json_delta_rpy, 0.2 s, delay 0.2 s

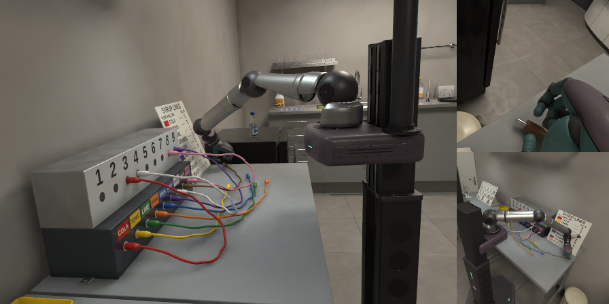R 463 -558 20, 11 -25 -96, -92 -40 0, 14, tips 17 26 106, 17 68 108, 7 43 74, -10 40 66, -21 39 60. Base. Camera 319 1025 416, 7 -97 -21, -100 -6 -7

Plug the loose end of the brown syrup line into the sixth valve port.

{"arm": {"position": {"x": -0.7, "y": 1.1, "z": 0.4}}}
